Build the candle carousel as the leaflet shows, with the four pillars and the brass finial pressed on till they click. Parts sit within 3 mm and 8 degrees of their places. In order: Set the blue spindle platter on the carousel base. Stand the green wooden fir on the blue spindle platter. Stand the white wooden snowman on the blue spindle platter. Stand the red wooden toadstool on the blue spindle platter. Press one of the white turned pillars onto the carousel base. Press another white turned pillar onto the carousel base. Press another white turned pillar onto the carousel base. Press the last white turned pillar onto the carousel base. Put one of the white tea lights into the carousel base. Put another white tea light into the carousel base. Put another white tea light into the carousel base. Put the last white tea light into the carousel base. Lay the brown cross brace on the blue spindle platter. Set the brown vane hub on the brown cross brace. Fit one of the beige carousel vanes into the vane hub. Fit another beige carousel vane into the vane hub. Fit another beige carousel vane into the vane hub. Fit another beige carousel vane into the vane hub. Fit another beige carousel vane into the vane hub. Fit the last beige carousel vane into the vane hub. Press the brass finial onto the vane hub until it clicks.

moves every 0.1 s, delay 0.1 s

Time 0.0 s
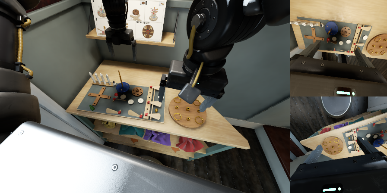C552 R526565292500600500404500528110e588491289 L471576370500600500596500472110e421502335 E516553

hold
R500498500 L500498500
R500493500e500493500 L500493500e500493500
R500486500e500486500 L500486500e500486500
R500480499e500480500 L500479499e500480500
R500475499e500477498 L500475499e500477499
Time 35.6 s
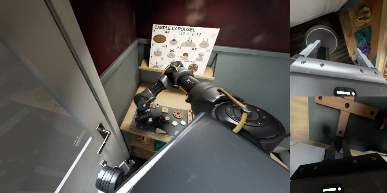C546 R495677341497599514598500522022e539576364 L471673272509597524572477566110e446646189 E462547

R500481500
R501489500
hold
R500499500
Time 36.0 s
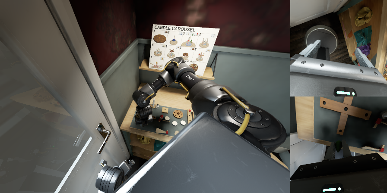C546 R495670341497599514598500522022e539571366 L471673272509597524572477566110e446646189 E462547

hold
hold
hold
R511497500500498500500
R524493502500496500500
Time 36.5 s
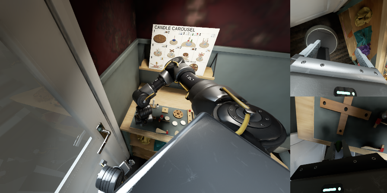C546 R495670341497599514598500522022e540571366 L472673272509597524572477566110e446646189 E462547

R540489504500494500500
R550486504499492500500
R556485506499491500500
R557484508499491500500e574481488
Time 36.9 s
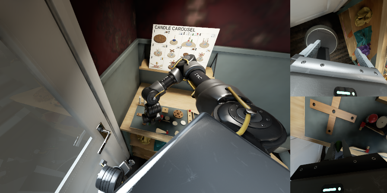C546 R512665343495599513595500531022e563566365 L472673272509597524572477566110e446646188 E462547

R558484507500491499500
R556483505500491499500
R556484503500491500500
R557485502499491500500
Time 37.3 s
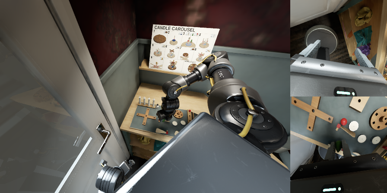C546 R536659346495599512590500543022e594560355 L472673272509597524572477566110e446646188 E462547

R560484501500491500500
R561481500500491500500
R560481499500491500500
R558483499500491500500e550494431
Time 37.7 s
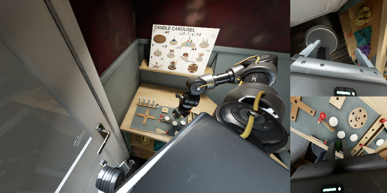C546 R560652346493599511584501554022e622554331 L471673272509597524572477566110e446646188 E462547

R558484498500490499500e543497432
R559484495500490499500
R559484495500491500500
R557484495500491500500
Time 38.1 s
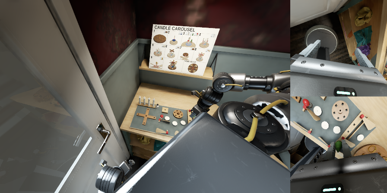C546 R584645345492599509576500565022e637552304 L471673272509597524572477566110e446646188 E462547

R556483494500491500500e514493449
R555483491500490499500e509493455
R555484490500491499500
R557485488500491500500
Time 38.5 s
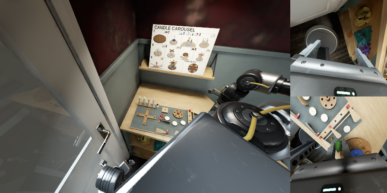C546 R607638342490599508567501574022e641548285 L471673272509597524572477566110e446646189 E462547

R557485488500491500500
R556484486500491500500
R556482486501490500500e497472485
R555482487501491500500
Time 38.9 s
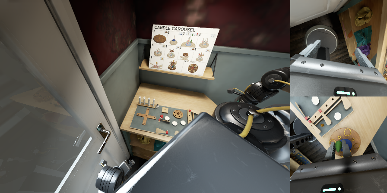C546 R630632337488599507557501582022e641540275 L471673272509597524572477566110e446646189 E462547

R551488487500492499500
R544497489500493499500
R530512492500495500500
R514524496500497500500
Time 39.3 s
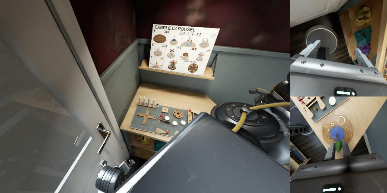C546 R650628332488599506548500588022e640535275 L472673272509597524572477566110e446646189 E462547

R504531499e503520505
R501532500e503522504
R499532500e502523505
R499531499
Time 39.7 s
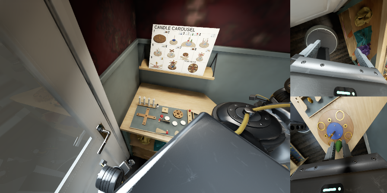C546 R652639332487599506546501589022e641541276 L471673272509597524572477566110e446646188 E462547

R499531500
R499531500
R499531501
R500530501
